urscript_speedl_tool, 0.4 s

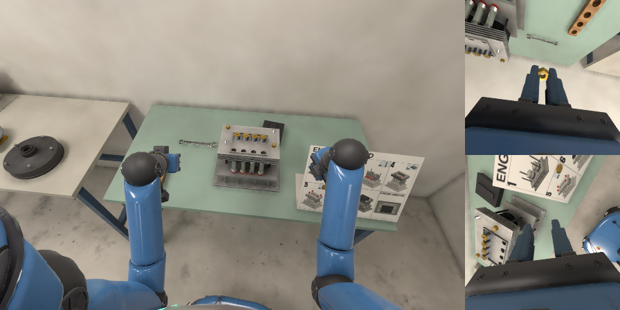R 276 602 404, 5 91 40, 41 35 -84, 32. L -193 560 422, 2 74 67, -100 0 3, 16. Base. Camera 924, 0 79 62, 100 0 0

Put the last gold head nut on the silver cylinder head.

speedl(in_tool([0.000, 0.000, 0.000, 0.00, 0.00, 0.00]), a=5) # right
rq_move(168) # right
speedl(in_tool([0.000, 0.000, 0.000, 0.00, 0.00, 0.00]), a=5) # left
rq_move(254) # left
set_base([-0.027, -0.253, 0.304])
